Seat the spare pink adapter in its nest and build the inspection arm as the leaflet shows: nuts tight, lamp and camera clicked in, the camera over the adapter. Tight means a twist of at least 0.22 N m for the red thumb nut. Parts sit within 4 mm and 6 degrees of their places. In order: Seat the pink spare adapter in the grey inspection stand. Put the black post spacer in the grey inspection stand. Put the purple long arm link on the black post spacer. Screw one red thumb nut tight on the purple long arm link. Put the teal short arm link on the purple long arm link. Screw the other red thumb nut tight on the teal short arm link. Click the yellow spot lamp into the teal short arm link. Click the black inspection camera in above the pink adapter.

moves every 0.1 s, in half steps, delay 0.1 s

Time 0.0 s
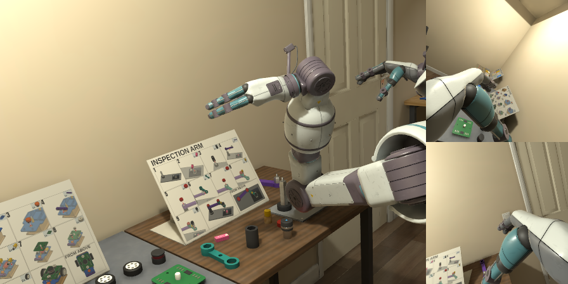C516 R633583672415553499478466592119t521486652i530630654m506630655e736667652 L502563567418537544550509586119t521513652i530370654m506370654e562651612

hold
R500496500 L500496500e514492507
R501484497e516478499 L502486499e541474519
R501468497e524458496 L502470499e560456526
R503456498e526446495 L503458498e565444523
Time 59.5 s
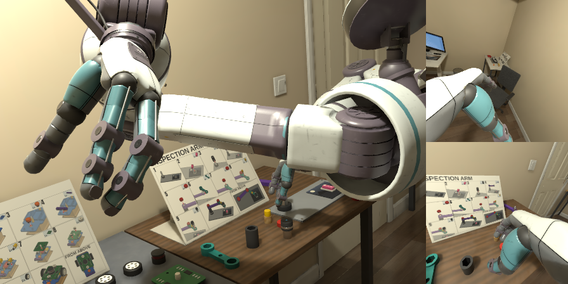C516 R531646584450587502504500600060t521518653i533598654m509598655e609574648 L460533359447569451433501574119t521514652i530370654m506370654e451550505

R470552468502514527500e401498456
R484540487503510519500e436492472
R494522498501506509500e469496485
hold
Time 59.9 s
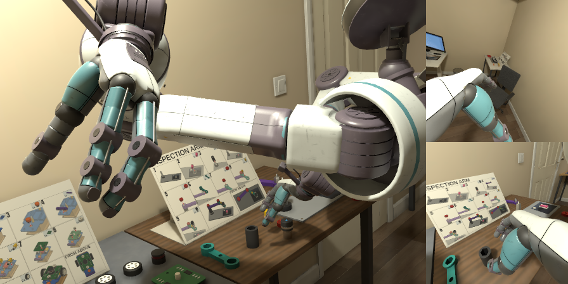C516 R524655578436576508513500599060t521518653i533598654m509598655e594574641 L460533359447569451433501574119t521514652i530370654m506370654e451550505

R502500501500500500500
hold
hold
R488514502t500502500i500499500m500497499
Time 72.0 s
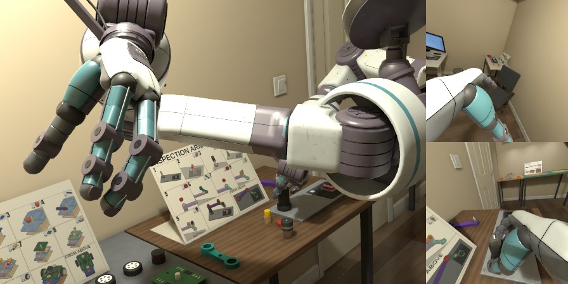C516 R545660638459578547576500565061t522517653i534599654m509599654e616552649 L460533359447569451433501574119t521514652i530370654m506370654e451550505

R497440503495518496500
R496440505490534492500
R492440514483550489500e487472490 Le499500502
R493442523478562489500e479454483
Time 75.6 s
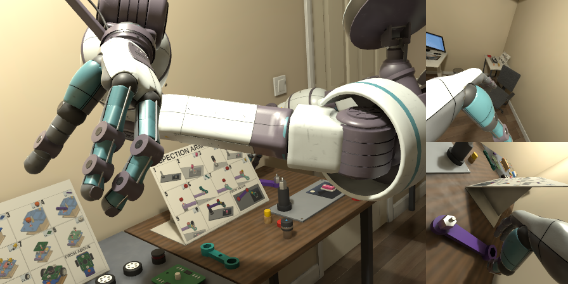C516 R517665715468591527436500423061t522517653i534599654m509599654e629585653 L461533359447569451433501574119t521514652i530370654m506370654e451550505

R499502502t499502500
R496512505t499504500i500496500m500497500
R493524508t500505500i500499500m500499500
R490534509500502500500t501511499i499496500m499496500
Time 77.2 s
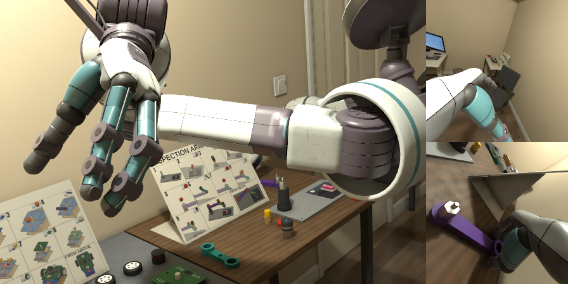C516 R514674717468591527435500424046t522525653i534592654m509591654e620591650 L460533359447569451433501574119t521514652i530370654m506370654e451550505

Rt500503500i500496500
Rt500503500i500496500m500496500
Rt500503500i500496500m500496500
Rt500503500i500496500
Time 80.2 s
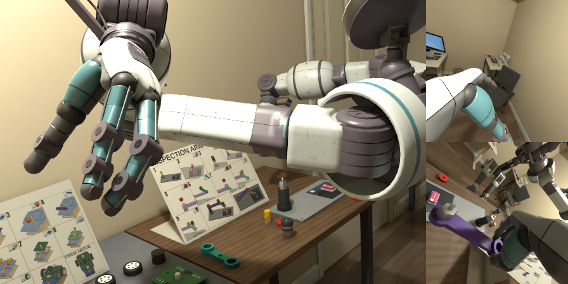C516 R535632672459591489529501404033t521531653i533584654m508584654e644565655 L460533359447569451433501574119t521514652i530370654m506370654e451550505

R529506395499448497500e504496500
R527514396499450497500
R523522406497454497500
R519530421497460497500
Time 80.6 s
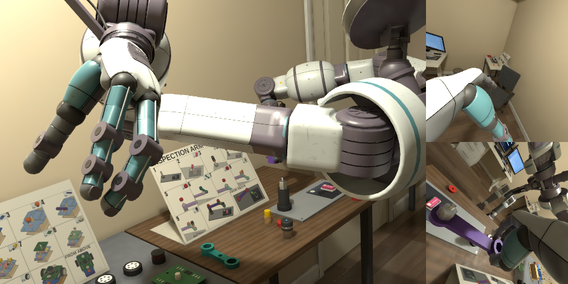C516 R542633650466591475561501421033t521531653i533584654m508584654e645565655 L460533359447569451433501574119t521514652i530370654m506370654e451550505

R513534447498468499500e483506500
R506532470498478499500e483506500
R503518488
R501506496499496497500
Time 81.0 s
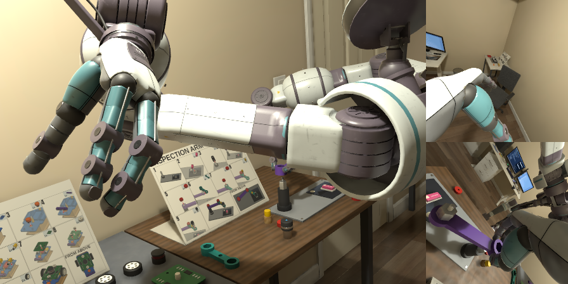C516 R544640639472590468576500435033t521531653i533584654m508584654e643567655 L460533359447569451433501574119t521514652i530370654m506370654e451550505

hold
hold
hold
hold
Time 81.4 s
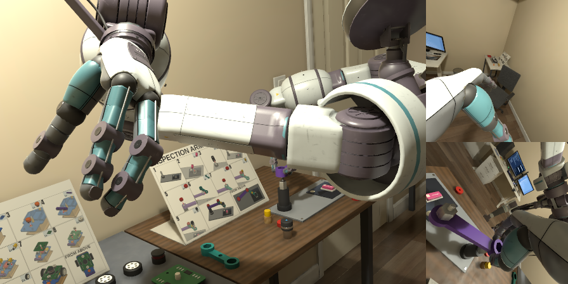C516 R544640639473591467577499436033t521531653i533584654m508584654e642567655 L460533359447569451433501574119t521514652i530370654m506370654e451550505

R500502500503500499500
R501502498505500498500
R501502498508500497500
R501502496509498493500
R501504496509498495500
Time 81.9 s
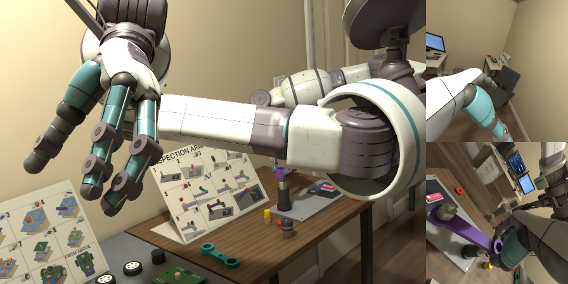C516 R545641639475592471577501436033t521531653i533584654m508584654e641565655 L460533359447569451433501574119t521514652i530370654m506370654e451550505

R501508498
R500510500
R500512500501500498500
R499512502
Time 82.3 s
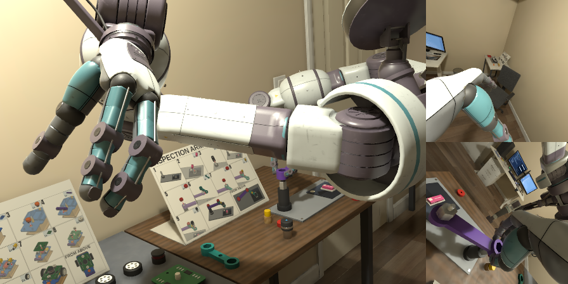C516 R545643639477593473577501436033t521531653i533584654m508584654e641566655 L460533359447569451433501574119t521514652i530370654m506370654e451550505

R500512500
R500510500
R500510500
R500510500
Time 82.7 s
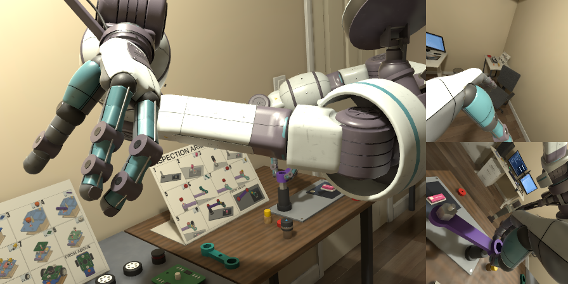C516 R545645639477594473577501436033t521531653i533584654m508584654e640567655 L460533359447569451433501574119t521514652i530370654m506370654e451550505

R500512500
R500512500
R500510500
R502510501
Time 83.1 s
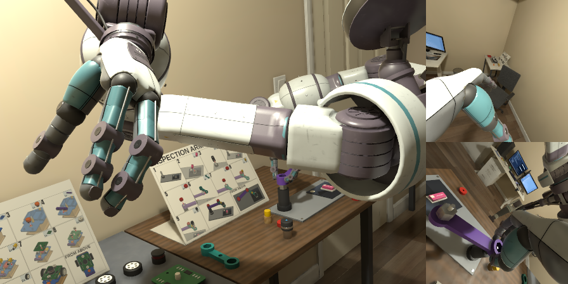C516 R545648639477594473577501436033t521531653i533584654m508584654e640568655 L460533359447569451433501574119t521514652i530370654m506370654e451550505

R502510501
R500512500
R500512500
R500510500
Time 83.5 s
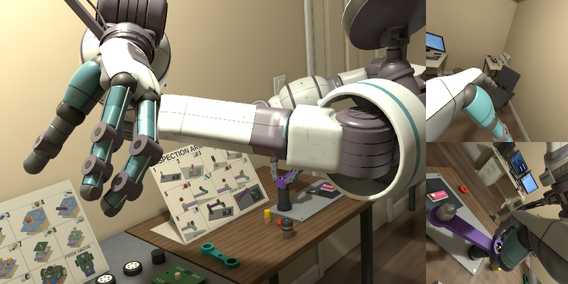C516 R545650639477594473577501436033t521531653i533584654m508584654e640570655 L460533359447569451433501574119t521514652i530370654m506370654e451550505

R500508500
R500508500
R502506501
hold
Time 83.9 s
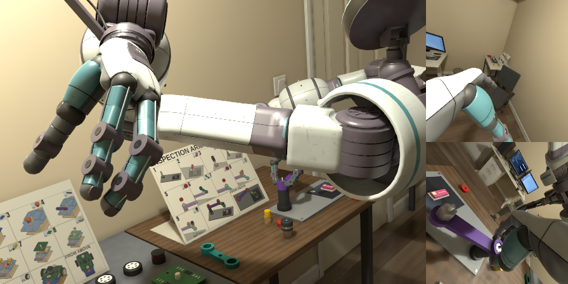C516 R545652639477594473577501436033t521531653i533584654m508584654e639571655 L460533359447569451433501574119t521514652i530370654m506370654e451550505

R500502500
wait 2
R500502500500500500500t501514497i499493498m500494498
Rt501500500i500500501m500499500
Rt500499500i500501500m500501500
hold
Rt500500499i500501500m500501500
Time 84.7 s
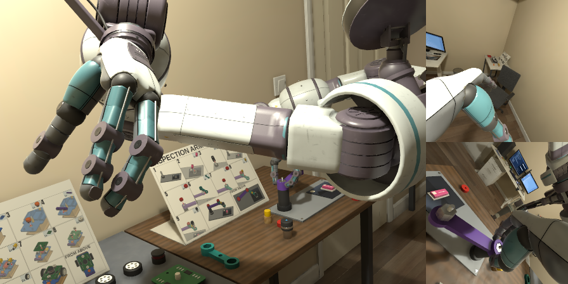C516 R545652639477594473577501436036t521529653i533586655m508585654e639571655 L460533359447569451433501574119t521514652i530370654m506370654e451550505

Ri500501500m500501500
Rt500496500i500505500m500505500
Rt500491501i500508500m500510500
Rt500492501m501508500
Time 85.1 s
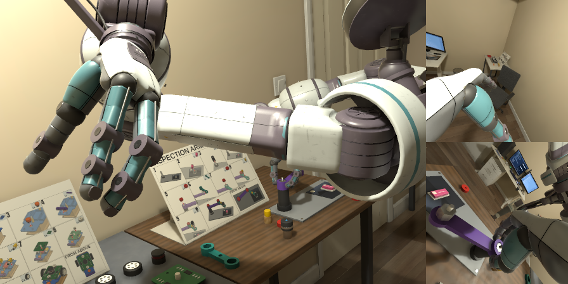C516 R545652639477594473577501436042t521527653i533589655m508589654e639571655 L460533359447569451433501574119t521514652i530370654m506370654e451550505

Rt500496500
hold
hold
R500490500
R500474500
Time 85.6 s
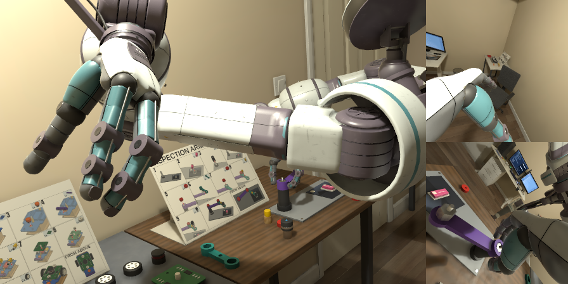C516 R545652639477594473577501436053t521521653i533594655m509595654e639571655 L460533359447569451433501574119t521514652i530370654m506370654e451550505

R500460500
R501456498e504474500
R500466500e503476499
R499482502
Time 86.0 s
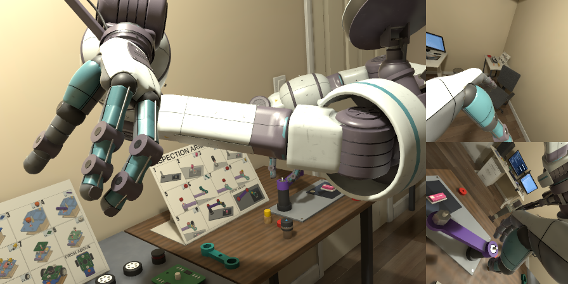C516 R545644639477594473577501436053t521521653i533594655m509595654e640566655 L460533359447569451433501574119t521514652i530370654m506370654e451550505

R500498500
hold
hold
Ri500502500m500499500
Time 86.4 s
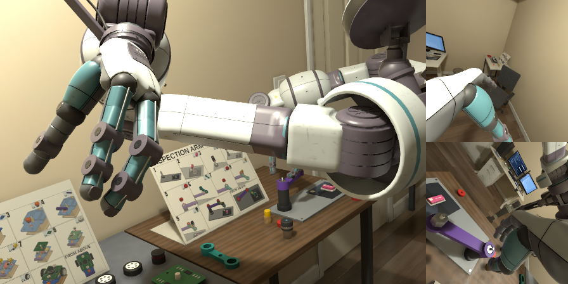C516 R545643639477594473577501436053t521521653i533594655m509595654e640566655 L460533359447569451433501574119t521514652i530370654m506370654e451550505

Rt500492502i498511502m499488496
Rt500481502i494519502m498469476
Rt501471500i493525500m499462451
Ri492520497m500476453
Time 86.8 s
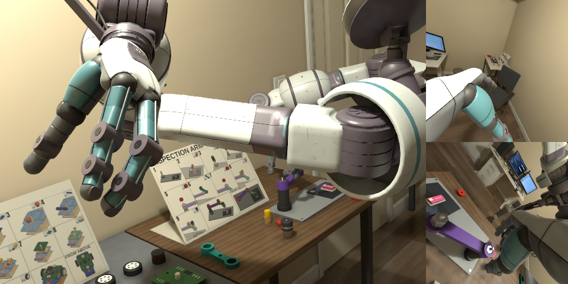C516 R545643639477594473577501436066t521502655i528615657m507563628e640566655 L460533359447569451433501574119t521514652i530370654m506370654e451550505

Rt500484497i493515496m501490470
Ri496507497m501499486
Rt500496499m500499493
Rm500500495
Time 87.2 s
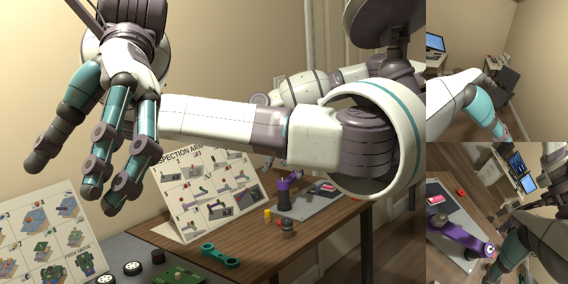C516 R545643639477594473577501436083t521487652i522626654m508554595e640566655 L460533359447569451433501574119t521514652i530370654m506370654e451550505

hold
R508496501500494500500t500503501i500496500
R521490502503486499500t500507501i500493500
R539486505505474498500t500510501i500492500
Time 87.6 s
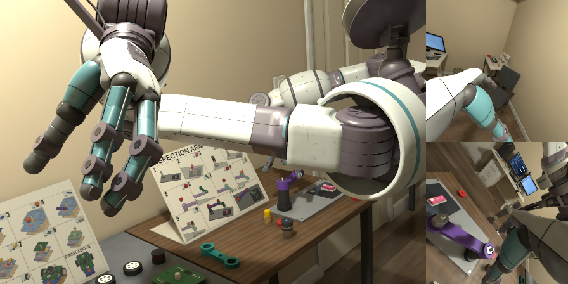C516 R547642639479594473580501440077t522489653i522620656m508554593e641565655 L460533359447569451433501574119t521514652i530370654m506370654e451550505

R560486507507462494500t500511501i500492499
R573490506509454493500t500510500i500492499e524464499
R578496505510452496500t500510500i500491500e523442496
R578502505510452496500t500511500i500490500e526430493
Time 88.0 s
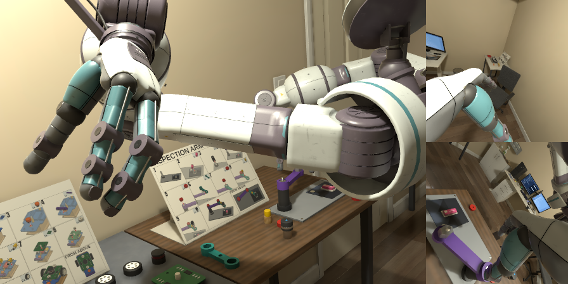C516 R562640641489596474595502468058t522503653i522609655m508554593e647557655 L460533359447569451433501574119t521514652i530370654m506370654e451550505

R579506506510452496500t500511500i500490500e531442493
R578512505510452496500t500511500i500490500
R575514506512452498500t500510500i500495500
R578520505512452498500t499500500
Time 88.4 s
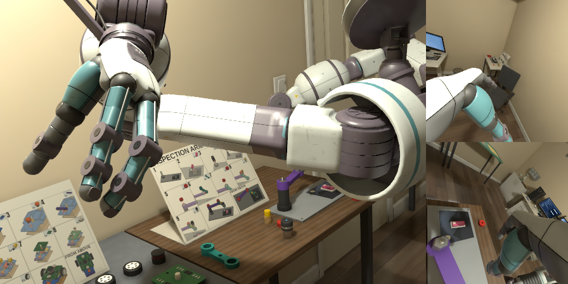C516 R578643642499598479600502502039t522516653i522597655m508554593e655550654 L460533359447569451433501574119t521514652i530370654m506370654e451550505

R579522506512452498500t501509499i501488499m500500497
R578526505511452500500t500500499i499499500m501500500e561498492
R576528505510452502500i499500500m500500501e571496490
R573530506512452503500t499500500i499505500
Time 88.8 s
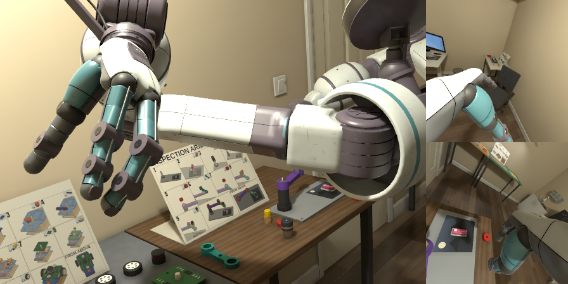C516 R595648644505599487593501537035t522519653i522594655m509554592e670550652 L460533359447569451433501574119t521514652i530370654m506370654e451550505

R571534507511452504500
R569542506509452504500e594534482 Le498500499
R566550507509452506500e597536479
R557554508508454507500e591534472
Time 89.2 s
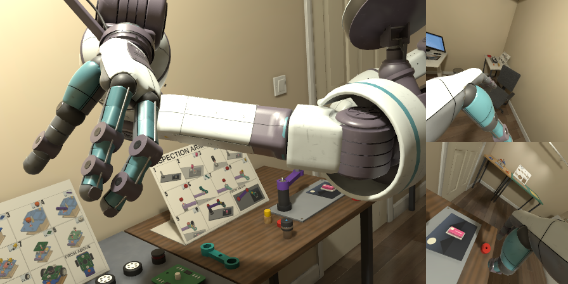C516 R610657646504600494574500568034t521520653i521595654m508554593e689555648 L460533359447569451433501574119t521514652i530370654m506370654e451550505

R540554508508458507500e585546472
R524552505506466507500e564558476
R510540506507476505500e545544484
R502528505503486503500
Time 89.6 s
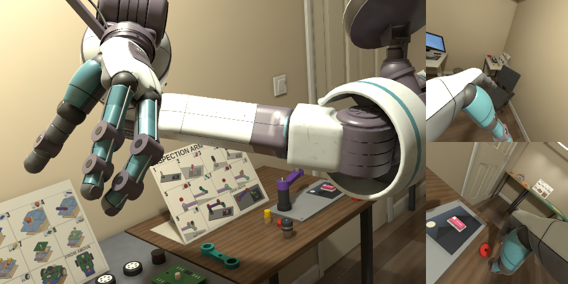C516 R616667647501600499554500584034t521520653i521596654m508554593e702565644 L461533359447569451433501574119t521514652i530370654m506370654e451550505

R499510504501494503500
hold
hold
hold
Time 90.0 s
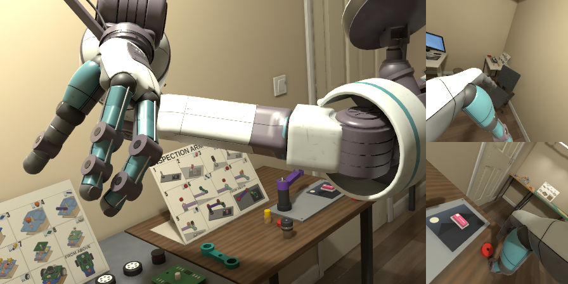C516 R615668648500600500552500586034t521520653i521596654m508554593e703565643 L460533359447569451433501574119t521514652i530370654m506370654e451550505

hold
hold
R495510502t500504500i500497500
R488520504502500501500m500500499
R484528507t501512499i501489499m500500497
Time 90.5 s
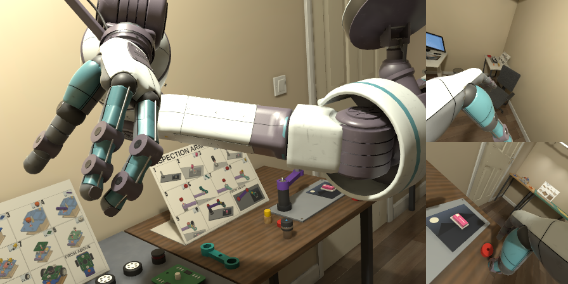C516 R615670648500600500552500586032t521522653i522594654m508554593e701566644 L460533359447569451433501574119t521514652i530370654m506370654e451550505

R484528509t500501500i500498500m500501500e481520510
R487522506t501505500i501495500m501500500e491524505
R495514502t500496501i500503501m500500502e502520501
hold
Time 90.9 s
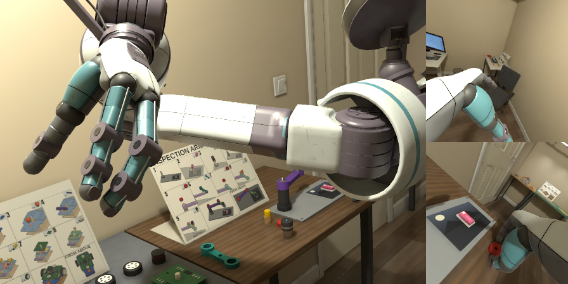C516 R612675649500600500552500586023t522528653i522589654m509554592e698570645 L460533359447569451433501574119t521514652i530370654m506370654e451550505

R500504500t500496500i499504500
Rt499496500
Rt500496500
Rt500500501i500499500
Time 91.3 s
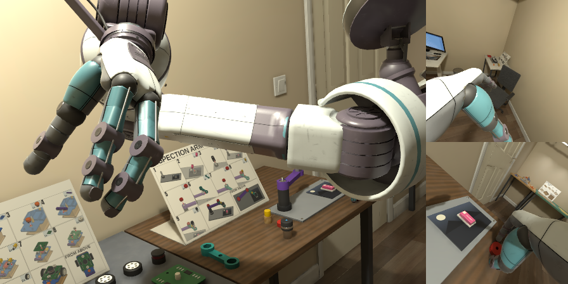C516 R611675649500600500552500586026t521526653i522591654m508554593e699571645 L460533359447569451433501574119t521514652i530370654m506370654e451550505

Rt500504500i500496500
hold
Rt500505500i500496500
Ri500496500
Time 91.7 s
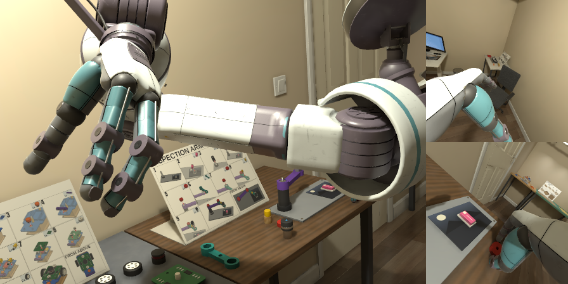C516 R611675649499600500552500586023t521528653i522589655m508554593e699571645 L460533359447569451433501574119t521514652i530370654m506370654e451550505

R500504500500498500500t500504500
R502504501t500505500i500496500
Ri500495500
Rt500505500
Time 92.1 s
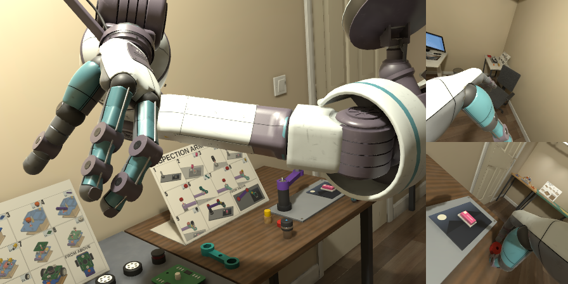C516 R611675649499600500551500586019t521531653i522586655m508554593e699571645 L460533359447569451433501574119t521514652i530370654m506370654e451550505

Rt500505500i501495500
Rt500503499i500497499
Rt501506498i501494498m500500498
R500504500t501509498i501491498m500499496
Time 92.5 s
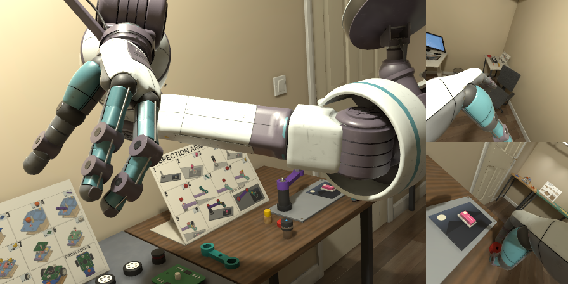C516 R611675649499600500551500586017t521532653i523584655m508554593e699571645 L460533359447569451433501574119t521514652i530370654m506370654e451550505

R500494500
R500482500500496500500i501493499m500500496
R492456499500482500500m500500496
R482432497500466500500
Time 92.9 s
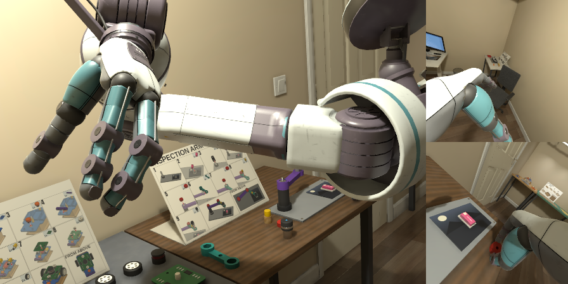C516 R611670649499600500546500589015t521533653i523583655m509554587e701569644 L460533359447569451433501574119t521514652i530370654m506370654e451550505

R466422493500456500500i501492498m500500496
R448422490500452500500e514464493
R432428488500450500500m500500496e497462501
R423436488500448500500e483468504
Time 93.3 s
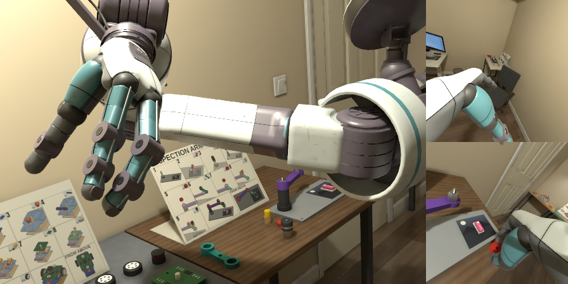C516 R601654647500600500513500599015t521533653i523583655m509554583e704562642 L461533359447569451433501574119t521514652i530370654m506370654e451550505

R416446488500448500500m500500497e479474509
R415452487499450502500e471474512
R413458486499450502500m500501498e470474511
R409462485499448502500e461472512
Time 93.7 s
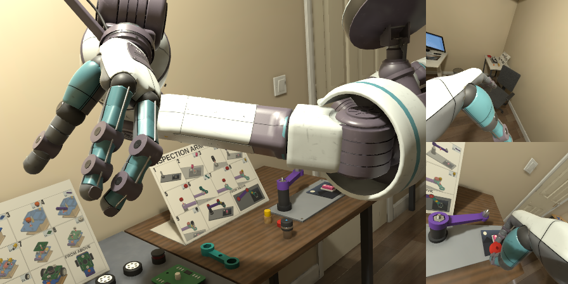C516 R583643645500600500476500597015t521533653i523583655m509554580e698556645 L460533359447569451433501574119t521514652i530370654m506370654e451550505

R405468483499448502500e460476514
R403472485499450504500m500501499e454478514
R403480485499450504500e447476513
R402484486499450502500
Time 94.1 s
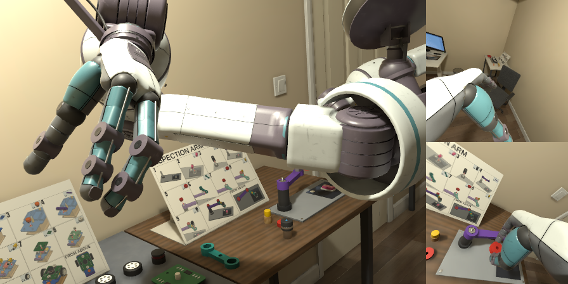C516 R562637641500600500442500581016t521533653i523583655m509555579e687550648 L460533359447569451433501574119t521514652i530370654m506370654e451550505

R411498486499452502500
R421510488499458504500
R447520492499468504500
R471524497499478502500
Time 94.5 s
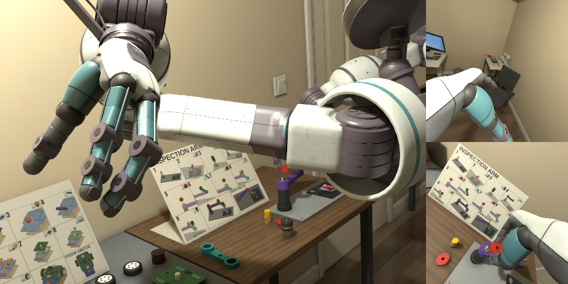C516 R546638638500600501420500559016t521533653i523583655m509556579e676549651 L460533359447569451433501574119t521514652i530370654m506370654e451550505

R487518499
hold
R500502500499500502500
hold
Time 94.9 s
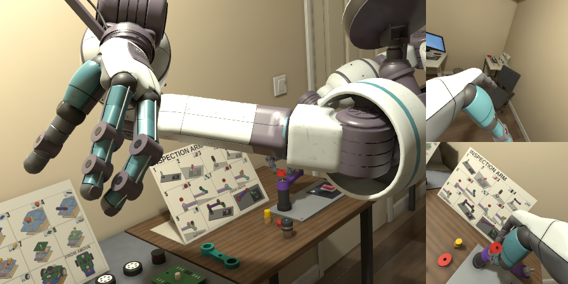C516 R544640638499600500417499556016t521533653i523583655m509556579e674550651 L460533359447569451433501574119t521514652i530370654m506370654e451550505

hold
hold
R500502500498500499500
R500504500
R500508500498500499500
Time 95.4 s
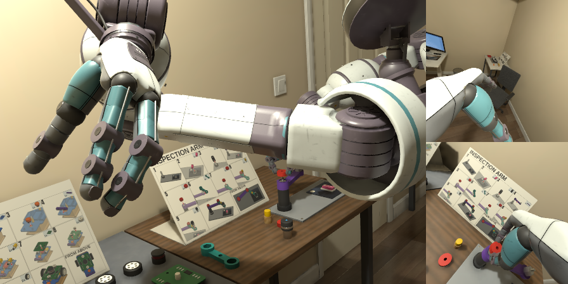C516 R544641638500600499417500556016t521533653i523583655m509556579e674550651 L460533359447569451433501574119t521514652i530370654m506370654e451550505

R500510500
R500510500
R500510500e496498500
R500512500
